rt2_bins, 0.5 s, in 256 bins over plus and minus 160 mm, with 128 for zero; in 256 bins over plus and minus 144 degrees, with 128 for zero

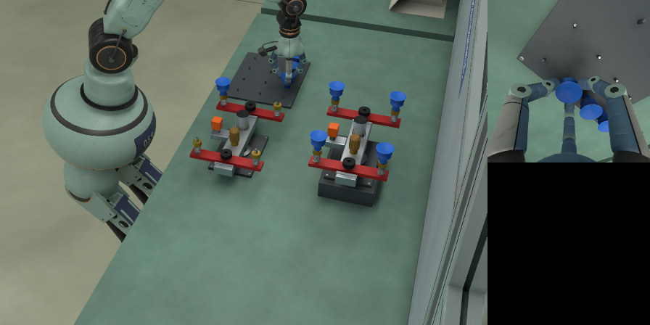R 417 227 48, 0 0 -100, -28 96 0, 33, tips 0 -24 146, 22 12 146, -21 14 146. Base. Camera 808 -1449 1230, -23 71 -66, 96 30 -1

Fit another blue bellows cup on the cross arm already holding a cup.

0 129 125 143 128 128 128 222 128 128 128 128 128 128 128 128 128 128 128 128
